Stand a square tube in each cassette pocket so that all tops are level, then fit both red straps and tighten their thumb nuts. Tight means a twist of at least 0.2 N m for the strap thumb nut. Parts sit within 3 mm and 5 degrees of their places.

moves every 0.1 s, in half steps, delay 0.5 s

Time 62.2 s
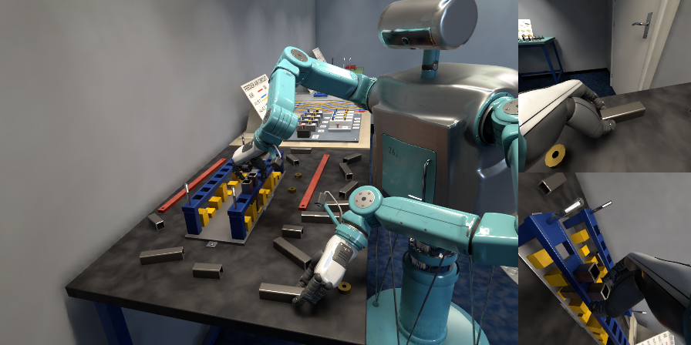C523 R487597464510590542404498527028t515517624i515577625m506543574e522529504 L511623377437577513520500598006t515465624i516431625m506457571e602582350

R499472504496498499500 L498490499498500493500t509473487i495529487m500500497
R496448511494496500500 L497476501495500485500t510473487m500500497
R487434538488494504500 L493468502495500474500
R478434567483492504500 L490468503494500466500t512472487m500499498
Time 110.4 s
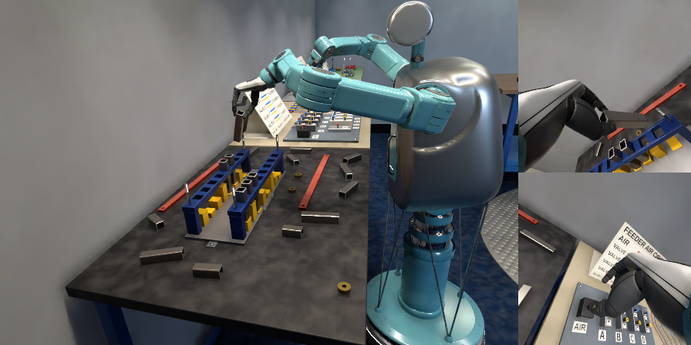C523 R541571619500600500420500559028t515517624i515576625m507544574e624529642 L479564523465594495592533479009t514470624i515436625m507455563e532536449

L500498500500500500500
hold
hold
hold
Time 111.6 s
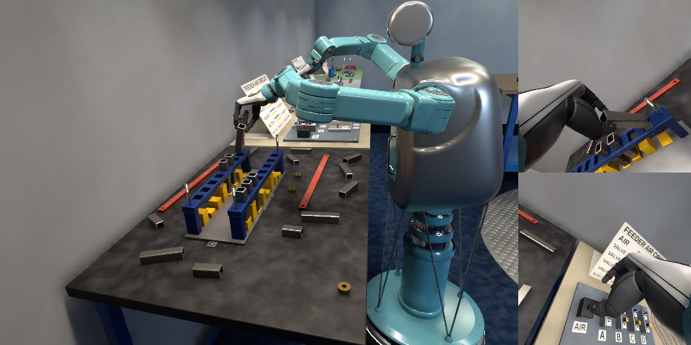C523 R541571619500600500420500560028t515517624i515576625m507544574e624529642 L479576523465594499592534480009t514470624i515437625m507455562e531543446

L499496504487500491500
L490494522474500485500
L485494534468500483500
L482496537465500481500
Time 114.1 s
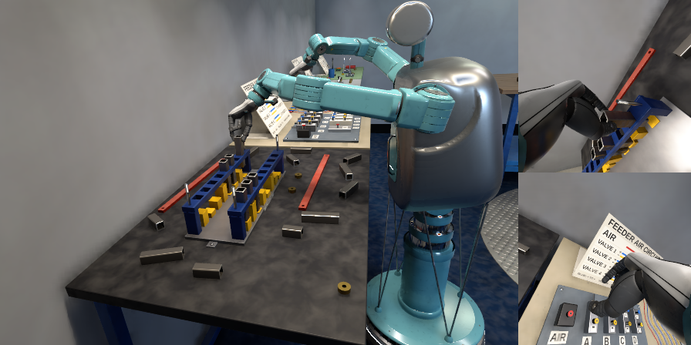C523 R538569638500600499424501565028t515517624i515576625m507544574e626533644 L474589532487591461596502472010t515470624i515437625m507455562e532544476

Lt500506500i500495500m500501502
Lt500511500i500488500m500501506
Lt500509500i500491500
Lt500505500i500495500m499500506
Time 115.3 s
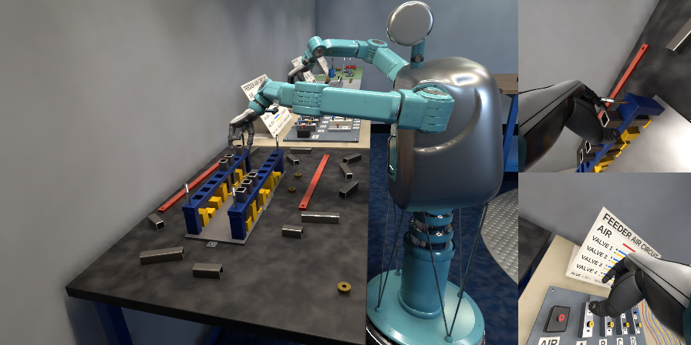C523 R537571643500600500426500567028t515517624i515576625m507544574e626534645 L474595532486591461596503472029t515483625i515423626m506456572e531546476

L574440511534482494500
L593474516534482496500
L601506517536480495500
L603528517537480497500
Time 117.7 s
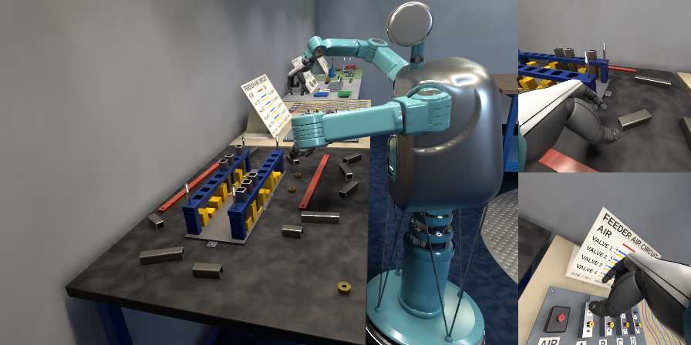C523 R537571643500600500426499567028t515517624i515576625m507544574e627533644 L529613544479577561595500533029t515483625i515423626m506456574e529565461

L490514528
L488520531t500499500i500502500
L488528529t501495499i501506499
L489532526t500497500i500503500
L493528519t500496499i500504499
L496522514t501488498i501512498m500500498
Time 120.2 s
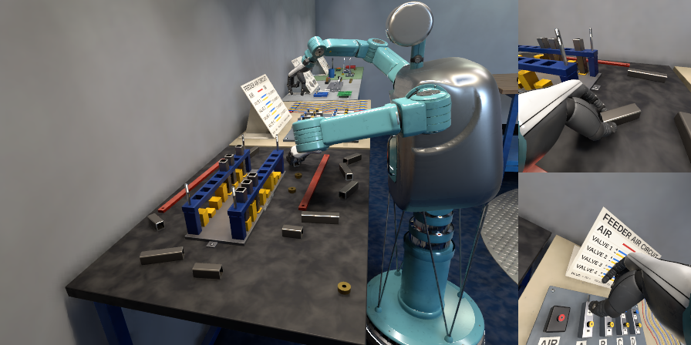C523 R537571643500600500426500567028t515517624i515576625m507544574e627533644 L525623553479577561595500533009t515470624i515437625m506456570e530571469

Lm500500497
hold
L500494500496500499500
L499484502489500497500m500499499
L497474505481500493500
L498472507472498490500
L498472509465500490500
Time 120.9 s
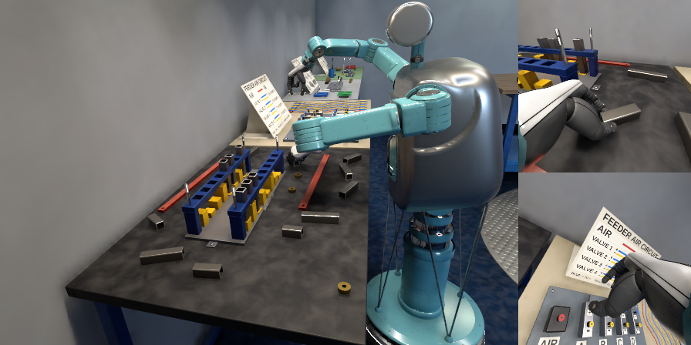C523 R537571643500600500426500567028t515517624i515576625m507544574e627533644 L525623553479577561595500533009t515471624i515437625m506456565e530571469

L497474511465500488500
L495476512465500488500
L495478512465500488500
L495478512463500488500
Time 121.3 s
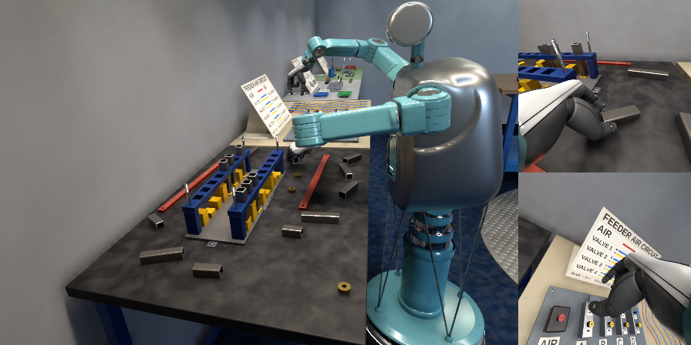C523 R537571643500600500426500567028t515517624i515576625m507544574e627533644 L525620553481581555594500533010t515471624i515437625m506455563e530567471

L496480514465500488500
L496482514465500488500
L496484514465500488500
L495474512468500491500
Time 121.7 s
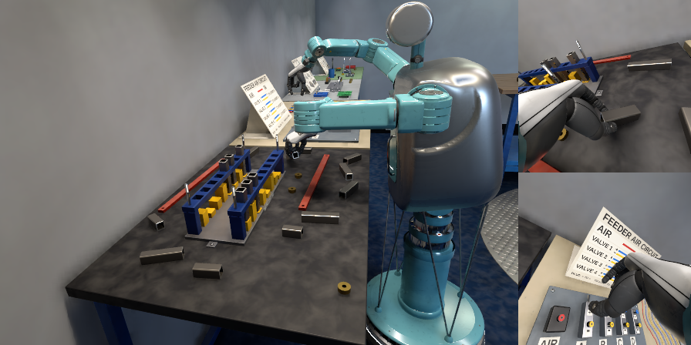C523 R537571643500600500426499567028t515517624i515576625m507544574e627533644 L525615555489595530594500533010t515471624i515437625m506455563e531560479

L493456506475502493500
L484434494479506500500
L468420478481512506500
L454420464482516510500
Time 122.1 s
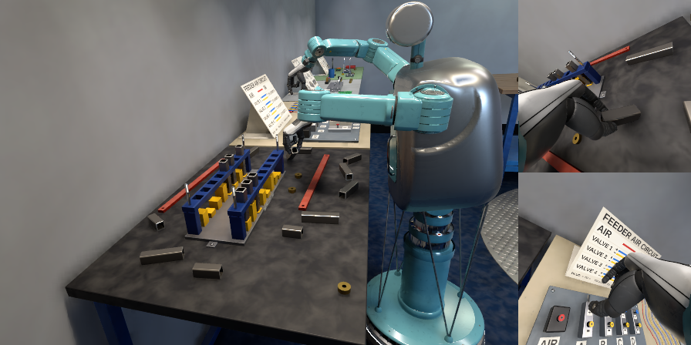C523 R537571643500600500426499567028t515517624i515576625m507544574e627533644 L524611556499600504594500533010t515471624i515437625m506455563e535555490

L442428453484518509500
L433440445484520509500
L428448440483520512500e490448447
L425454439483520512500e491452444
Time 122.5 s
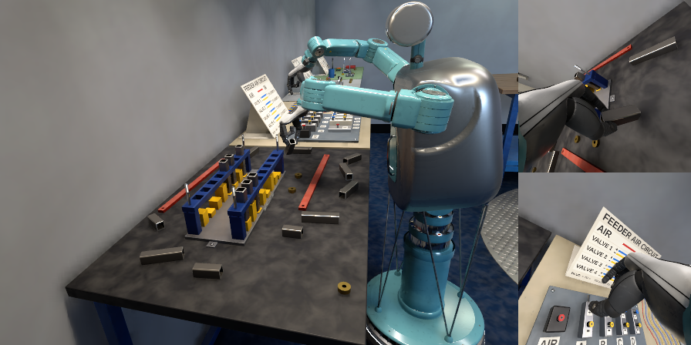C523 R537571643500600500426500567028t515517624i515576625m507544574e627533644 L522603557502599487595502531010t515471624i515437625m506455563e540549498

L427458438483520513500e491464442
L425462437485520513500e490472440
L424462435485520513500e490478434
L424468435485520513500e492484431
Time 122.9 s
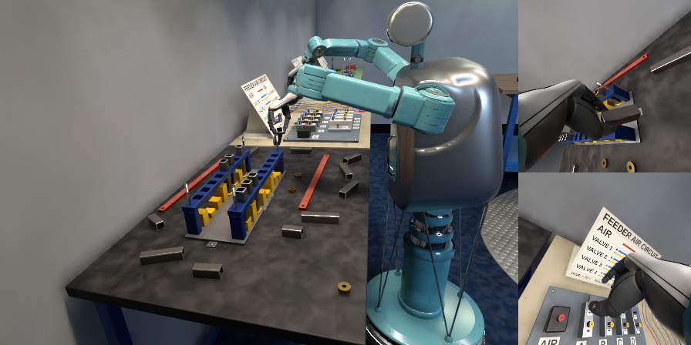C523 R537571643500600500426500567028t515517624i515576625m507544574e627533644 L509587545492596474598512516010t515471624i515437625m506455563e538539490

L423480433485520513500
L430502440487520512500
L444528452489520512500
L463542467492514509500
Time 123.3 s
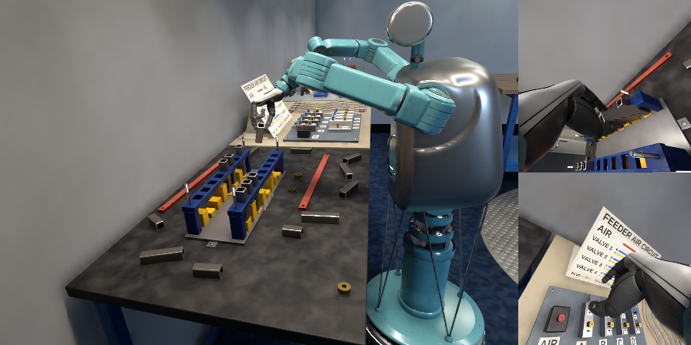C523 R537571643500600500426500567028t515517624i515576625m507544574e627533644 L492578532479591464598522500010t515471624i515437625m506455563e536531478

L483540484495508506500
L494528495
L499514498
L500504500
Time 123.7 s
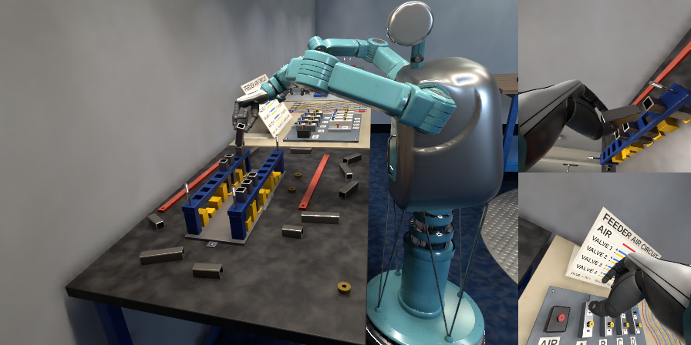C523 R537571643500600500426500567028t515517624i515576625m507544574e627533644 L477576519466585459594530483010t515471624i515437625m506455563e535529465

hold
hold
hold
L500506500502502499500
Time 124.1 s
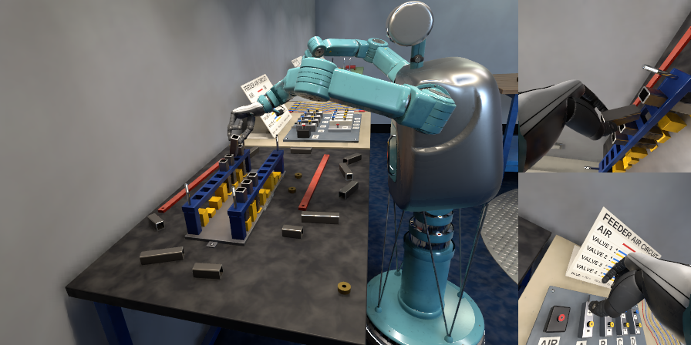C523 R537571643500600500426500567028t515517624i515576625m507544574e627533644 L473583515461582458592532477010t515471624i515437625m506455563e533533460

L502514499506502500500
L502518499
L501514502502502499500
L502508499
L505502494
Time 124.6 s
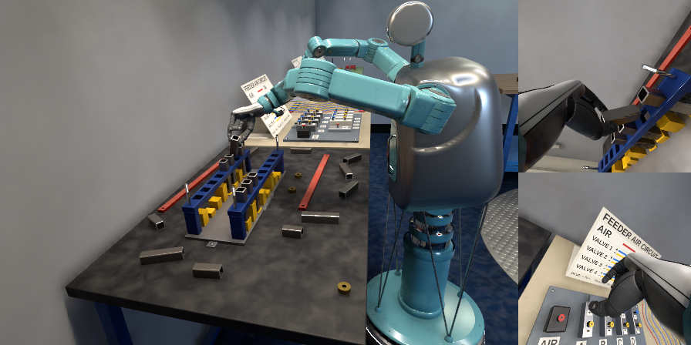C523 R537571643500600500426500567028t515517624i515576625m507544574e627533644 L473583515461582459592532477010t515471624i515437625m506455563e533533460

L505498488
L505498488498498499500
L502500499488500493500
L498500513474500485500
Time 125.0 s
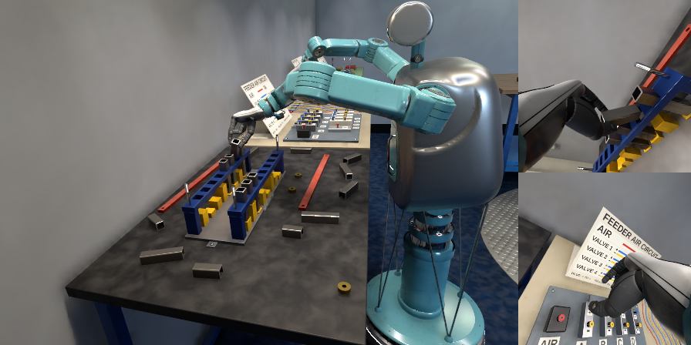C523 R537571643500600500426500567028t515517624i515576625m507544574e627533644 L473587516461583461592532477010t515471624i515437625m506455563e532535459

L492500521467500481500
L489502524465500481500t502468487
L489506524465500481500
L490506522467500481500
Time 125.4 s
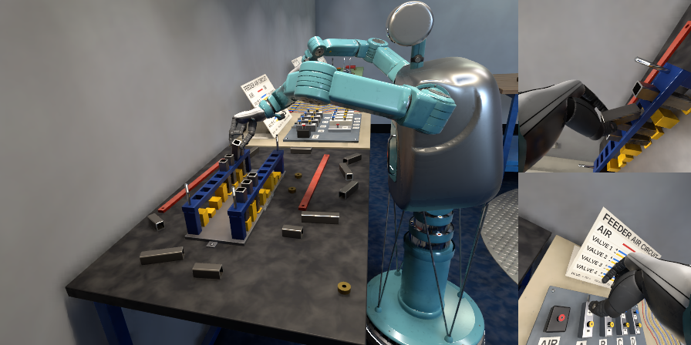C523 R537571643500600500426499567028t515517624i515576625m507544574e627533644 L474587514462583460592531477010t516471624i515437625m506455563e532534458

L493508519477500486500
L495506512488502493500
L497506505495502497500
L497506503498500499500t501468486
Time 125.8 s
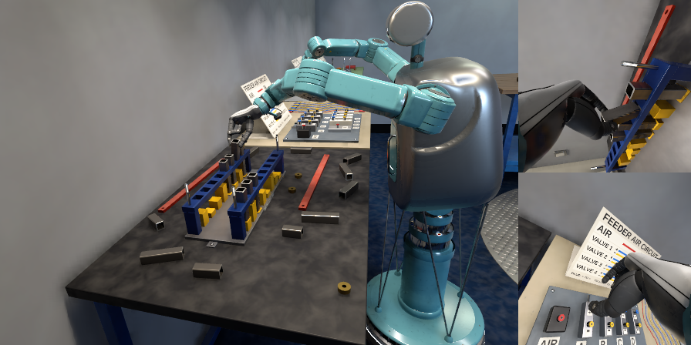C523 R537571643500600500426500567028t515517624i515576625m507544574e627533644 L473587517471577444595516472010t517471624i515437625m506455563e533534469

hold
hold
hold
hold
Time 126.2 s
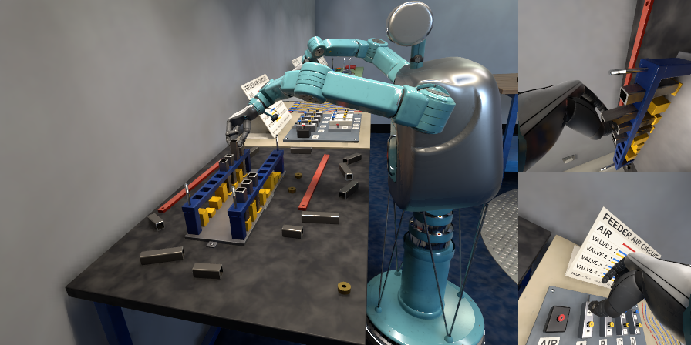C523 R537571643500600500426500567028t515517624i515576625m507544574e627533644 L471588520478569431595501470010t517471624i515437625m506455563e535538481

R503496497497508503500 L499516502
R508492493492516507500 L499534502t500475491i504523491
R513494488489524512500 L499542502t500491498i501508498
R516498485488530514500 L501538502t500501500i500499500
R521500485488534516500 L501524502t501501500i500499500
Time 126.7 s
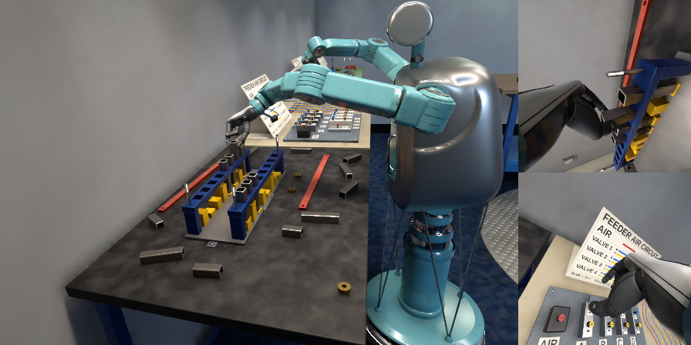C523 R537571643500600500426500567028t515517624i515576625m507544574e627533644 L471589520478568430595500470010t516470624i515437625m506455563e535539482

R521502485488536516500 Lt500501500i500499500
R520504483489536518500 Lt500502500i500499500
R518506482491534517500 Lt500506500i500495500m500500502
R518506482491534519500 Lt500511500i500488500
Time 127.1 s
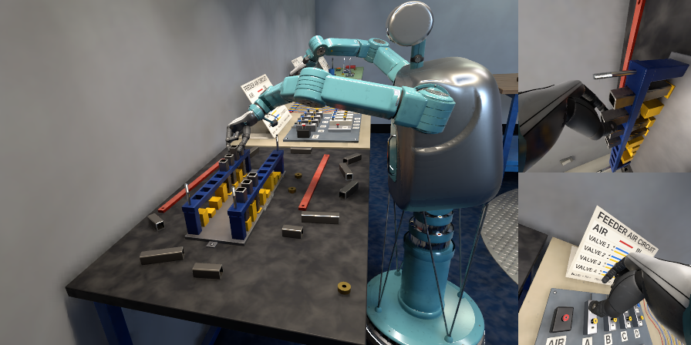C523 R538570642496600497431500573028t515517624i515576625m507544574e628534645 L471594521478568430595500470010t515470624i515437625m506455563e534542483

R518506484493534519500 Lt500509500i500491500m500502507
R520508483493534519500 Lt500505500m500502508
R520508482496534520500 L499496498m500501507
R518508482498534520500 L501474496502500499500m500499504
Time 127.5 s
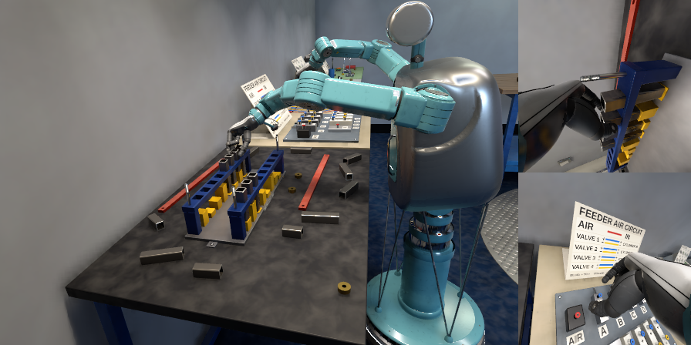C523 R542571638481598490454500589028t515517624i515576625m507544574e631535646 L471598521478568430595500470014t516473625i515434626m506455563e534543483

R517508480498534520500e491492497 L504450493506498498500m500499503
R517510480498534521500e486488494 L509432481518492497500
R517510480500536521500 L515424466527486494500
R518512482502536520500 L523428451531484493500
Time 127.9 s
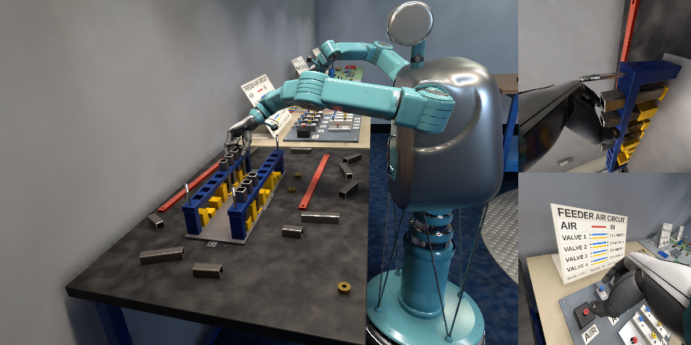C523 R546572634465593492477500597028t515517624i515576625m507544574e633537646 L471598521478568430595500470028t515483625i515424626m506457569e534543483

R516514483504534520500 L528440441533484490500
R511516486503528518500 L534452433533484492500
R507516488503522511500 L536462426533484492500
R504510493502514506500 L539472423532484495500
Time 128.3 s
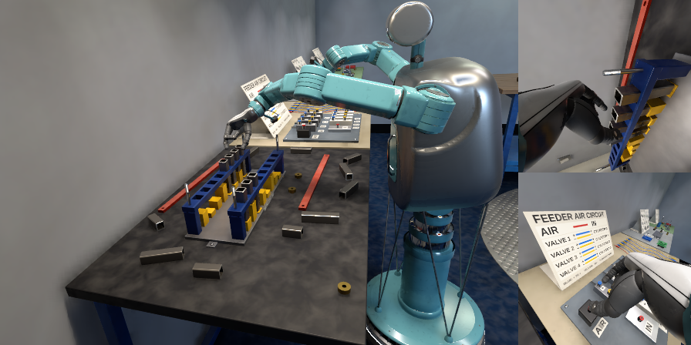C523 R549573631450587501502500600028t515517624i515576625m507544574e632536646 L472589519480573434596501472028t515483625i515424626m506456574e534538479

R501504498 L541480421532484495500
L543484420532484496500
L543486420534484496500
L542488418535484498500
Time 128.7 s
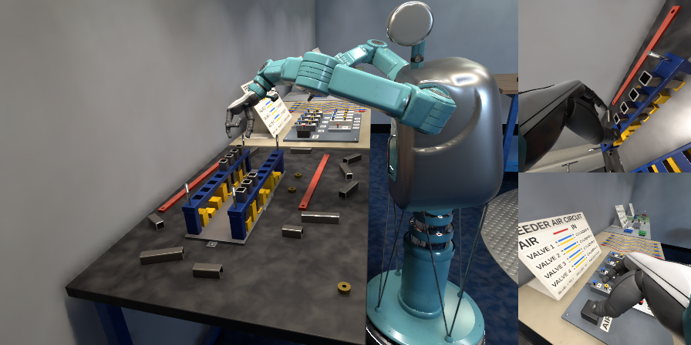C523 R551576628440578515525500597028t515517624i515576625m507544574e625534645 L478577508491587451599501483029t515483625i515424626m506456574e534529460

L541492421533486498500
L534500433527488498500
L527506450518490499500
L515508473510494499500
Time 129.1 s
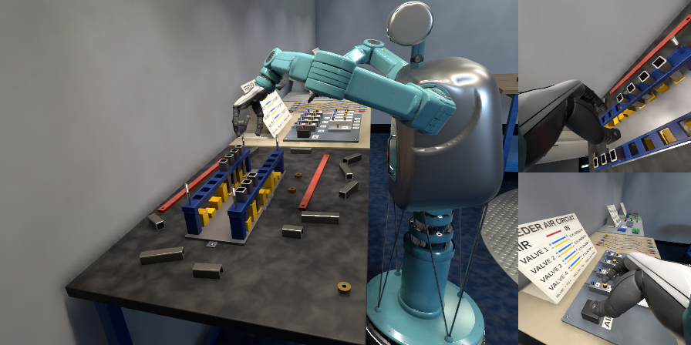C523 R552577627439577520531500595028t515517624i515576625m507544574e623534644 L485572495497595470600501493029t515483625i515424626m506456574e539528436

hold
hold
hold
hold
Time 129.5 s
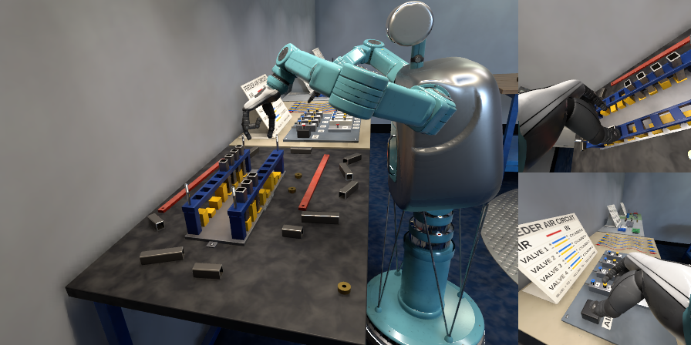C523 R552577627439577520531500595028t515517624i515576625m507544574e623534644 L495570478499600496600501504029t515483625i515424626m506456574e548534414

hold
R499500498
hold
hold
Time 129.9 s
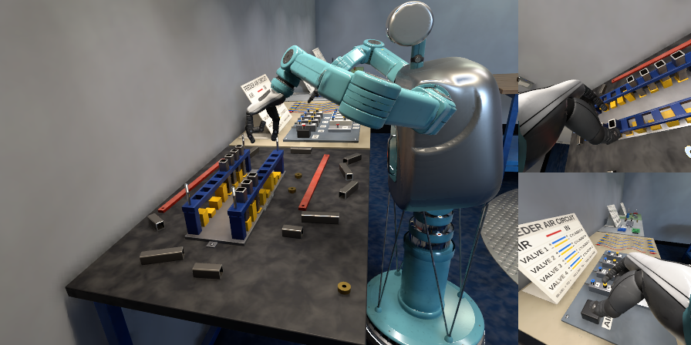C523 R552577627439577520531500595028t515517624i515576625m507544574e623534644 L497571475500600500600500507029t515483625i515424626m506456574e551536410

hold
B499504500
B496514500
B492527499
B489540498
B486550498
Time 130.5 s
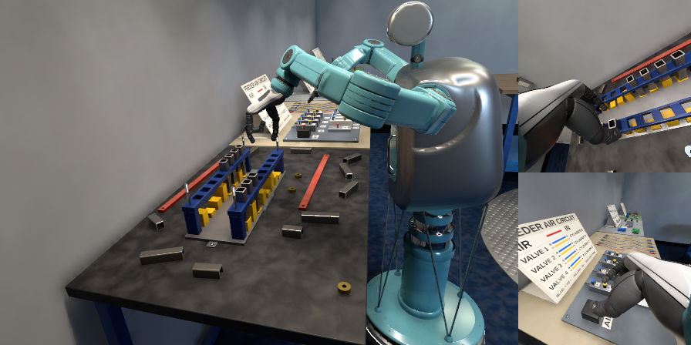C523 R552577627439577520531500595028t515517624i515576625m507544574e622534644 L497571475500600500600500507029t515483625i515424626m506456574e551536410

R499500498 B484555498
B484556498
L502500499 B485554498
B487547498
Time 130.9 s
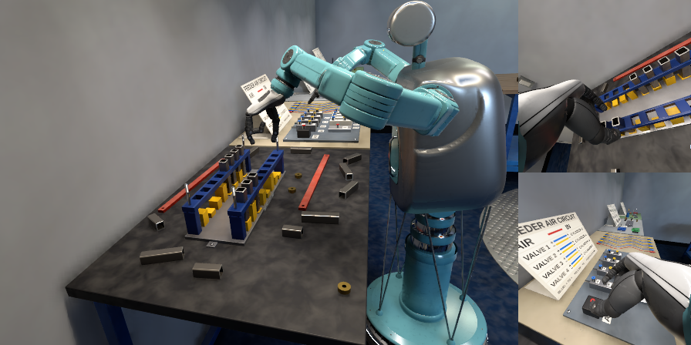C523 R552577622439577520531500595028t515517624i515576625m507544574e622534638 L497571470500600500600500507029t515483625i515424626m506456574e550536404

B490536499
B493523499
hold
hold
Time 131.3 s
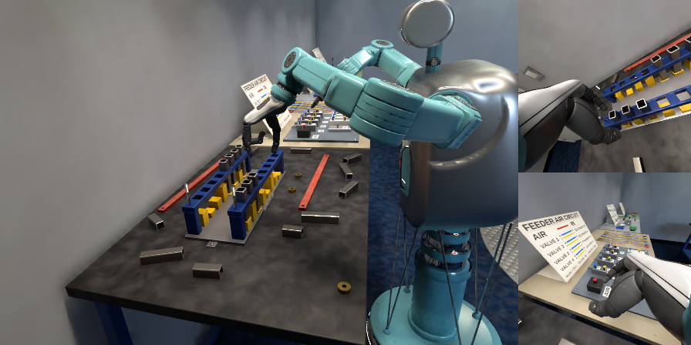C523 R552577601439577520531500595028t515517624i515576625m507544574e623534614 L496571449500600500600500506029t515483625i515424626m506456574e549536380

hold
hold
hold
hold
